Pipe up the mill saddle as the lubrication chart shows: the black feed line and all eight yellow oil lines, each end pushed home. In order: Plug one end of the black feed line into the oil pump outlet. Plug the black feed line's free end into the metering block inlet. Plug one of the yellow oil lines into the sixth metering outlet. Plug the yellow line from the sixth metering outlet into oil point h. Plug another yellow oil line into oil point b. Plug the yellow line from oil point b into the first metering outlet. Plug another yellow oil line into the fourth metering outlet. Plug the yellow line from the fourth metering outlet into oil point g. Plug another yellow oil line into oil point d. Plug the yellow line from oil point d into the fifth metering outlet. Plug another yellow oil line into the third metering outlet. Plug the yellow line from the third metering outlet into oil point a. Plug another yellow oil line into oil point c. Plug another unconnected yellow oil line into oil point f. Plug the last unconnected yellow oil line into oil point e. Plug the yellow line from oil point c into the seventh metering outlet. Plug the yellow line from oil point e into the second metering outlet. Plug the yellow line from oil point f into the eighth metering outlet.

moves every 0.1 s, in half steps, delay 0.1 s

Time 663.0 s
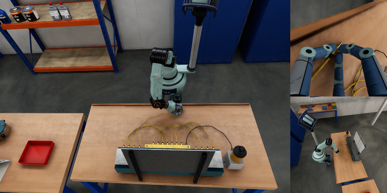C551 R534825469576564511544461419007t500487646i508505644m490506645e498703490

R476484556500512489500m501500500
R467492578500514489500t500501500i499499500
R475500565501512491500t500499501i501500501m500501501
R486508537502506493500t500501500i499499500m502499500
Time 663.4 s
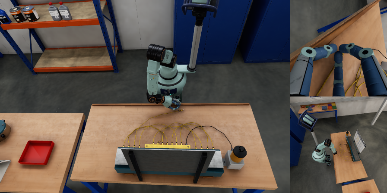C551 R529822480581558504534459415005t500488645i508505645m491505645e492701495

R495512517t500499501i503502501m498501501
R501512504t500499501i503502501
R503512501m497502501
R502512499m495501502
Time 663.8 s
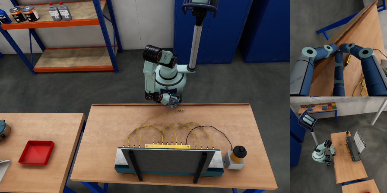C551 R528823485583556502530458414006t500488646i510506646m493506645e487703495

R504510499m493500503
Rm491500504
Rm490500505
Rm488500505
R504502499t500495499i504503500m483503505
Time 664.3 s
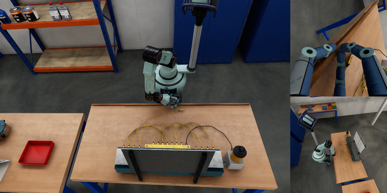C551 R528824485583556502530458414008t500486647i511506646m496509644e487704494

R504492494m480503505
R507482489501500502500t500495500m479503506
R512478474499494504500t500499500i502501500m490499502
R515480458499488509500m503498499
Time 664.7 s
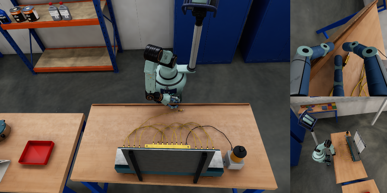C551 R529822483582557503531459414025t500481646i515509646m477511649e489702495

R520486444500486511500m507498497
R524494442500486511500m506499498
R521504452499490509500
R512512468498494505500
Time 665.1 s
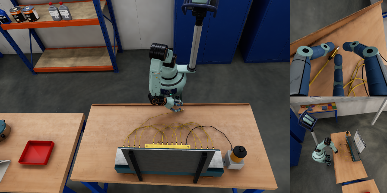C551 R533820472577563511543461419022t500482646i516509646m483509647e497699495

R505516483m501500500
R502518495
R500512500
hold
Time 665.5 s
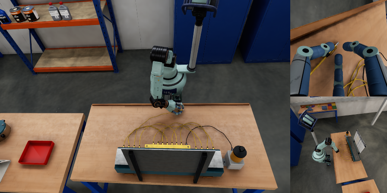C551 R534823469576564512545461420021t500482646i516509646m484509647e499702491

hold
hold
R501510502
R501518502501498502500
R501516502
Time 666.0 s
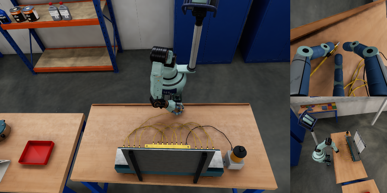C551 R534824469576564512545461420021t500482646i516509646m484509647e499703491

R501510502
R500508500t500499501
Rt500501501i497498500m503496500
R501506497t500501502
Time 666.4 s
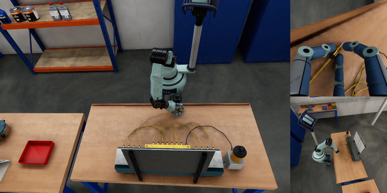C551 R534826470575565513546462420018t500485645i516509646m486511646e498704489

Rt500501501i496498500
Rt500498501i498499499m501497499
Rt500499500i497498498m504496497
hold
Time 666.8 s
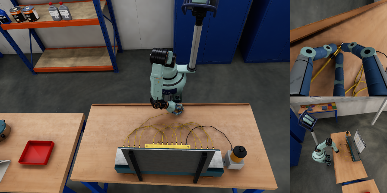C551 R534826469575565513546462420012t500487645i512507646m488509647e498704489

R502504499t500502500i497498499m505495498
Rm504495498
hold
hold
